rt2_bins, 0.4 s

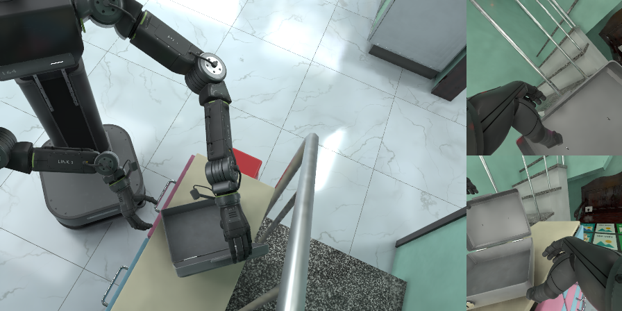R 509 182 64, 40 70 -59, 86 -50 0, 63, tips 13 2 104, 18 76 105, 3 78 105, -10 79 102, -23 81 89. L 716 342 224, 54 -5 -84, -84 7 -54, 65, tips 13 -1 104, 18 -78 106, 3 -78 105, -10 -79 102, -24 -80 90. Camera 891 134 1239, -37 27 -89, 36 92 13

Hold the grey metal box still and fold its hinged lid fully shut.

0 139 147 112 128 128 128 113 128 134 128 128 122 128 128 123 128 128 123 128 128 122 129 146 126 101 128 128 128 50 128 128 128 128 128 128 128 128 128 128 128 128 128 128 128
